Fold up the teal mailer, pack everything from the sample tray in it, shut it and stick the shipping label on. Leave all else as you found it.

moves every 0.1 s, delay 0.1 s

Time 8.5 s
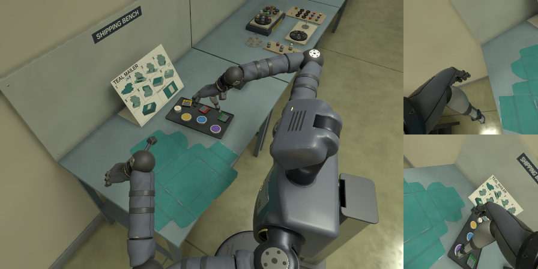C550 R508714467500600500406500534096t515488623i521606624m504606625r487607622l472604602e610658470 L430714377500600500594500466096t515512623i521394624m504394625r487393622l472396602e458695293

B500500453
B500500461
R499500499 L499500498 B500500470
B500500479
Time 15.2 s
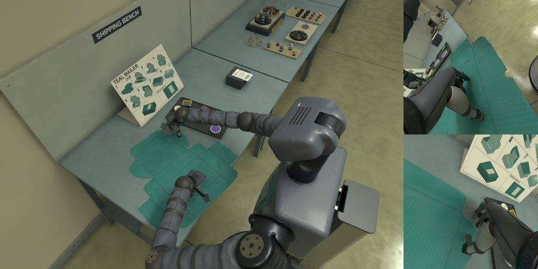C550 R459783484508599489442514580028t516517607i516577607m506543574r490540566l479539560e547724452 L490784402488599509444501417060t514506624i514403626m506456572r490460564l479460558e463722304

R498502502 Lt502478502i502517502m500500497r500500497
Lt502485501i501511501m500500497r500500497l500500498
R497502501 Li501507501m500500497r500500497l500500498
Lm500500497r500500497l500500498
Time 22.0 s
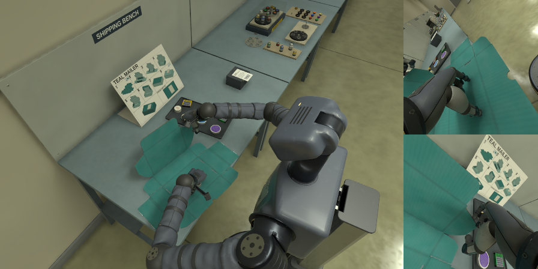C550 R481755469500600500429500571027t516517607i516575608m506543574r490540566l479539560e577722465 L491784404488599508443499418051t513498626i514406627m506456566r490458559l478459553e463722306

Ri500501500 Li501514501m500499497r500499498l500499498
Lt502485500i501514501r500499498
R501505500501495501500
R505511499503486504500 Lt502489501i501510501m500500499
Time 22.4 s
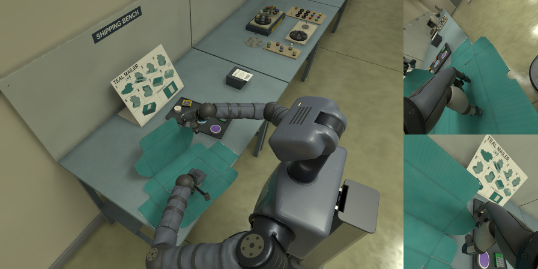C550 R481756469499600501427499569028t516517607i516578608m506543574r490540566l479539560e578722465 L490784404488599509443500418049t513497626i514410627m506455564r490457556l478458552e463722305

R507515499504480506500 Lt502494501i501505501l500500499
R509517499504478506500 Lt502498500i501501500
R508514501503476506500 Lt502501500i501498500
R507510502502472506500i500497499 L497514497l501500501
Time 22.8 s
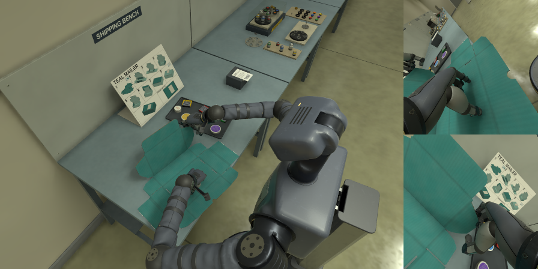C550 R485761468489599505410488541028t516517607i516578608m506543574r490540566l479539560e592718467 L490784404488599509443500418049t513497626i514410627m506455563r490457556l478458551e463722305

R506506504501470506500 Lt502502500i501496499m500500501r500500501
R505506504500471505500 Lm500501502r500501502l501501502
R503507505500473504500i500496499 Lt502498500i501501500
R500508506499475504500m500501502 Lt502493501i501504501r499500500
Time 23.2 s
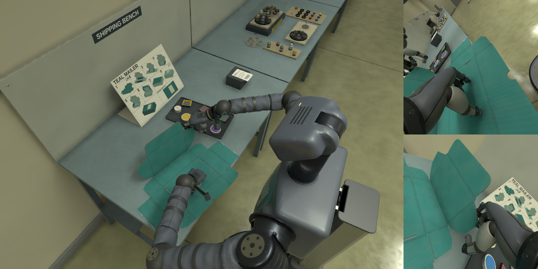C550 R487762469479598500402479499028t516517607i516578608m506543573r490540566l479539560e598708471 L491784404488599508444500417049t513498625i514411628m506456565r490458558l479459553e463722306

R498509507498477504500i500495499 Lt502494501m500499499r500499499l500499499
R498510507497476504500i501495499m500501503 Lt502495501i501502500r500499498
R497512506497473505500e483526490 Li501503500
R497514506497471506500i501494499 Lt502493501i501506501m500500499l500500499
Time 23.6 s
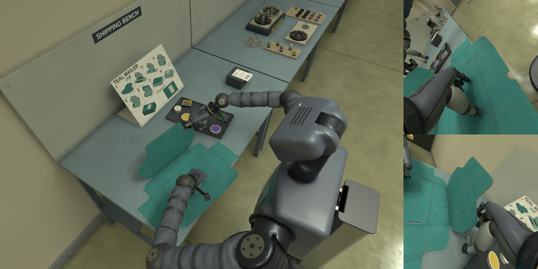C550 R486764471474596489411472465027t516517607i516575607m506544574r490540566l479539560e594712470 L490784404488599509443500418050t513497626i514409627m506455564r490457557l478458552e463722306

R494510506497470507500 Lt502496501i501503501
R492506504497474506500t500502499m500500499 Lt502498500i501500500
R489505499498484503500t501506499i501496500m500499497r500500498l500500499 Lt502496500i501502500
R488504495500492501500t501511498i501492498r500500497l500500497 Lt502489501i501508501
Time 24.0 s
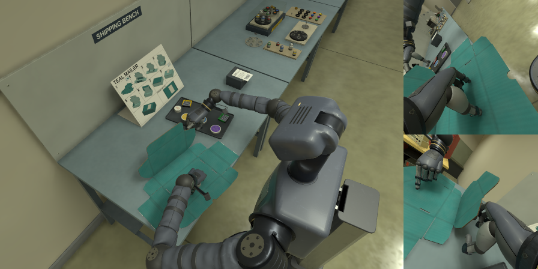C550 R483767472472593475431463438023t516520606i517572607m506544574r490540566l479539560e579719466 L491784404488599508444500417050t513498626i514411628m506455563r490457556l478459551e463722306

R488504494500494500500t502517495i503486494m500500497r500500497l501500497 Lt502488501i501508501
R487504495500495500500t502516495i503487494m500500497r500500497l501501497 Lt502490501i501506500
R487505495500495500500t502515495i502487495m500500497r500500497l501501497
R487505494499495500500t501508499i500493500m500500497r500500497
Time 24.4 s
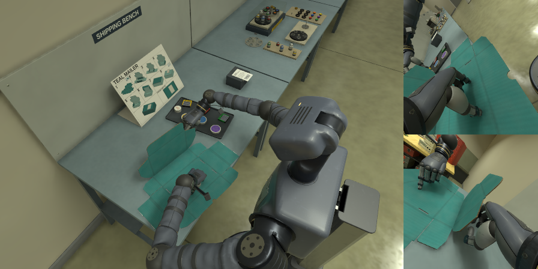C550 R479768469474592472437462432000t518539601i520556600m506543570r490540562l479540555e570720465 L491784404488599508444500417049t513498626i514413628m506455563r490457556l478459551e463722306

R487504494499495501500t501505500i500496502m500500497r500500497l500500498
R488508493500496501500t500502501i500497502m500500497r500500497l500500498
R487516490501497500500t499491504i498509506m500500503r500500503l500499502
R486523487501497500500t499494503i498506505l500499504
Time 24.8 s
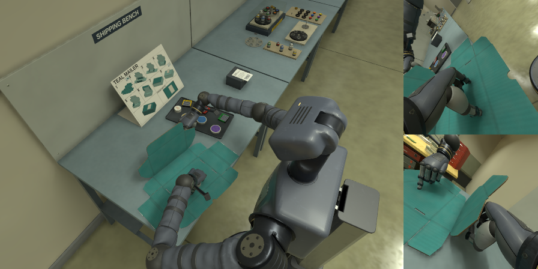C550 R474772466475592469442461429000t518540604i519555605m506543568r491540560l479540554e562721462 L491784404488599509443500418049t513498626i514413628m506455563r490457556l478459551e463722306

R486525486500498500500t500495503i499505504r499500504
R488525488500499500500t500499501i500499500m500500504r499500504l500500504
R492523492501499500500t501507497i502492496m500500502r500501501l500500501
R495521495t501513493i503486492m500500498r500501498l500501498
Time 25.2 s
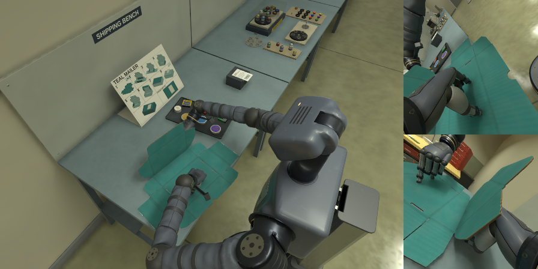C550 R469781460476592468444460427000t518537605i519557607m506543573r490540565l479539559e554724456 L491784404488599508443500417048t513498626i514413628m506455563r490457556l478459551e463722306

R497520496t502518489i503483489r500500497l501500497
R497517497t502514491i502487492m500500497r500500497l501501497
R498513499501498500500t501510495i500491496m500500497r500500497l501501498
R499509500501497500500t501507497i500494498m500500497l500501498
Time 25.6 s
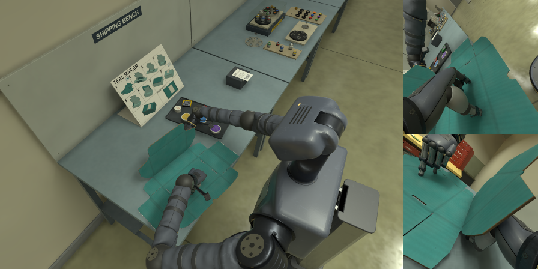C550 R468788459476592468445460427000t518542604i520552605m506543569r490540561l479540555e548724453 L491784404488599509443500418048t513498626i514413628m506455563r490457556l478459551e463722306

R499509501501497500500t501502499i500498500m500500497r500500497l500500498
R500510500500497500500t500499500i500500501m500500497l500500498
Ri500500501m500500497r500501497l500501498
Rm500501498r500501499
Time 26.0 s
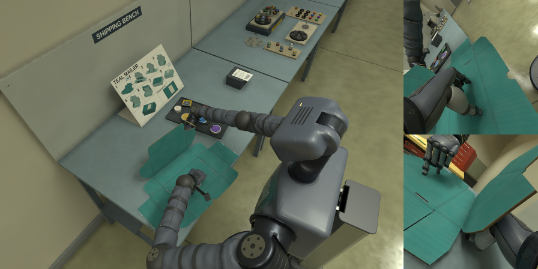C550 R468788459478592468448461424000t518541604i520553606m506543565r490541558l479541552e543721451 L491784404488599509444500417047t513497626i514414628m506455563r490457556l478459551e463722306

Rm500501500r500502500 Lt502492501i501502500
Rl500500501
R501506499m500500501
R504498496m500500501 Lt503491501i502503500
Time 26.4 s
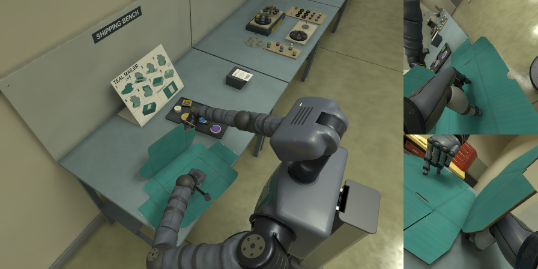C550 R469788459478592468447461424000t518542604i519553607m506544565r490542558l478541552e544722452 L491784404488599509444500417047t512497626i514414628m506455563r490457556l478459551e463722306

R505492495
R503492496500500501500t501503499i501497498m500500501r500499501 Lt502490501i501504500
R502494498t502511493i502489493m500500501l501499501 Lt502489501
R502494499499500501500t502515490i503487490m500500499r499500499l501500499 Li501504500
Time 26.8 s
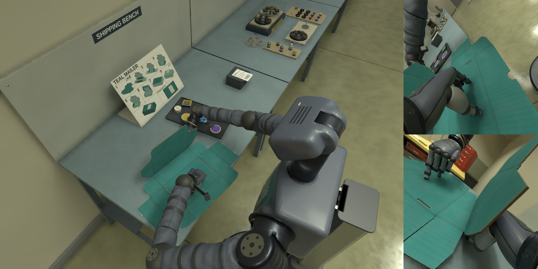C550 R470785457478592468448461424000t518541605i520552607m506544566r490542559l478541553e553725455 L490784404488599509443500418048t513498626i515415628m506455563r490457556l478459551e463722305

R502492499498500501500t502510494i502491494m500500497r499501497l500501498e509499506 Lt502488501i501505500
R503489499497500502500t501506497i501495497l500501498e511498507
R503487497t500501499i500499499m500500497r500501498l500501498e514500507
R505487495498500502500t500499500i500501500m500501498
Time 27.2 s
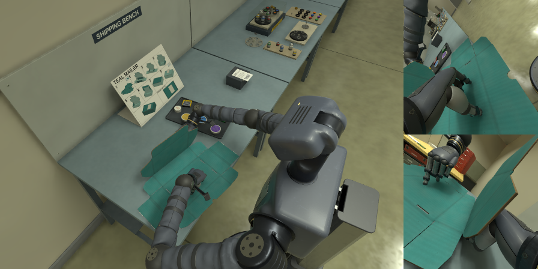C550 R471780456476591466448458425000t517541605i519552607m507544563r490543556l478542551e557725457 L490784404488599509443500418048t514498626i515415628m506455563r490457556l478459551e463722305

R506487494497500502500m500500502r500500501l500499501
R507487493496499502500m500500504r500499503l501499503
R506490493497499502500t501507497i501494497m500499505r500499504l501499504
R503495496t503515491i503487491r500500502l501499502
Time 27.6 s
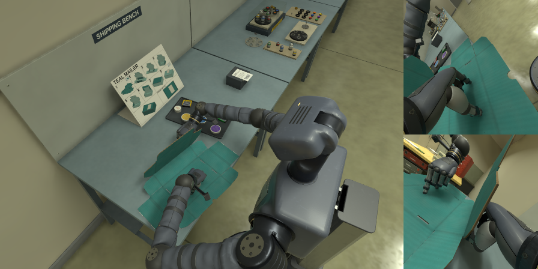C550 R474775453473588462450453427000t517541604i519553607m507544566r490542559l479541553e564726459 L490784404488599509443500418048t514498626i515415628m506455563r490457556l478459551e463722305

Rt503518488i504484488m500501499r500501499l500500499
Rt502512492i503488492m500500497r500501497
Rt501507495i501493495m500500497l500501498
R502499498499501500500t501502498i501497498m500500497r500501498l500501498
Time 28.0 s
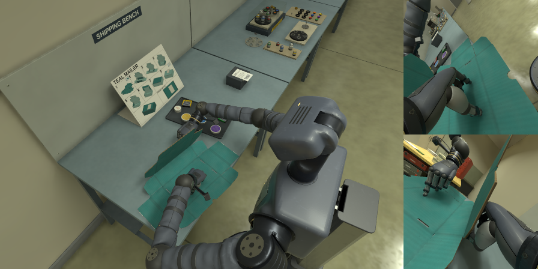C550 R474774453473588462450453427000t518542604i519552606m507544564r490543557l478541552e564726459 L490784404488599509443500418048t513498626i515415628m506455563r490457556l478459551e463722306

R505494493498502500500t500497501i500502501m500501497r500501498l500501498
R509490488498502501500m500501499r500500499l500500499
R513490484497502502500m500500503r500499502l501499502
R514492483497503502500t500502499i500499499m500499505r500499503l501499503
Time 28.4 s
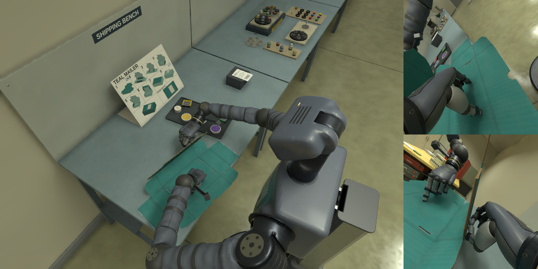C550 R478770448470587460449450430000t517539605i519553607m507545563r490543556l478541551e573727460 L490784404488599509443500418048t513498626i515415628m506455563r490457556l478459551e463722305

R513496483498503501500t502511494i502491494r500499503l501499503
R511500484499504500500t504518488i504484488m500500501r500500501l500500501
R509505486499506499500t505518488i504484488m500501499r500500499l500500499
R508511488499507499500t505518488i504484489m500501498r500501498l500501498e522502500
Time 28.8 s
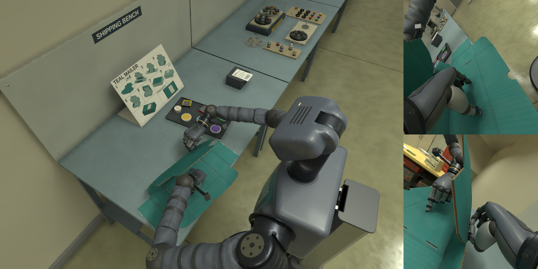C550 R482768442466586461445449434000t516542604i519552605m507544565r490542558l478541553e584728460 L491784404488599509443500418048t513498626i515415628m506455563r490457556l478459551e463722305

R508518489500507499500
R509522489501507498500m500500498r499501498
R512522487501507498500t505518487i504483488
R514522486501507498500t505517489i504483490
